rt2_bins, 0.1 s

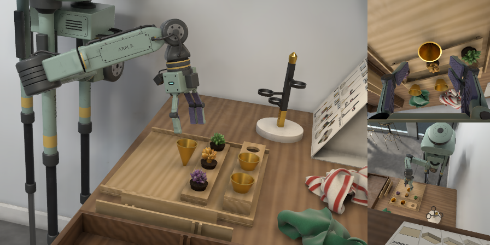R 574 -262 136, 27 -11 -96, 39 92 0, 81. Base. Camera 771 -1388 619, -17 91 -39, 97 22 9

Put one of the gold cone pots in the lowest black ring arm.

0 129 129 125 128 128 128 83 128 128 128
